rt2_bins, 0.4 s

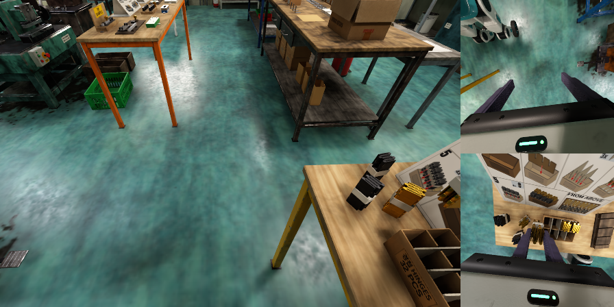R 358 -455 227, 0 0 -100, -100 3 0, 32. L 375 462 346, 0 0 -100, 0 100 0, 128. Base. Head -3 45. Camera 150 -5 505, 71 -4 -71, -5 -100 0

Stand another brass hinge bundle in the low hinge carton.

0 128 128 128 128 128 128 255 128 128 128 128 128 128 0 90 128 128 128 128
